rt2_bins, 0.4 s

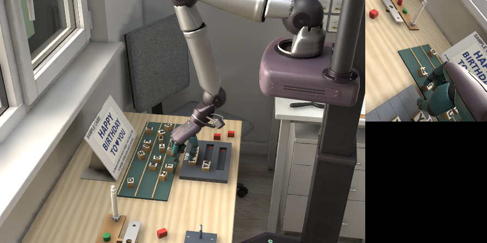R 383 102 61, 0 0 -100, 79 61 0, 17, tips 15 24 124, 15 70 125, 6 44 74, -10 40 66, -21 39 59. Base. Camera 11 1352 986, 25 -82 -51, -96 -29 0

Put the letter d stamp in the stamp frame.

0 149 144 128 128 129 183 208 128 128 128 128 128 128 128 128 128 128 128 128 128 128 128 128 128 128
